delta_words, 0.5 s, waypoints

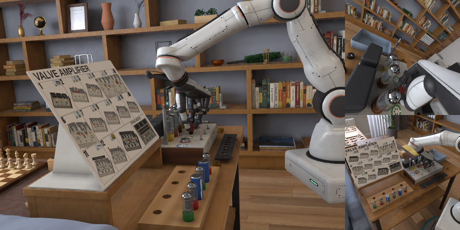R 53 302 1289, 0 100 0, 63 0 78, 14, tips 18 45 176, 35 80 178, 9 81 178, -14 58 83, -30 58 75. Base. Camera 1178, -1 20 98, 100 6 0

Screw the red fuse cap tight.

R left 1 tipaway 0 open 4t500498500i500503499m500503500r500500500l500500500 B500500500
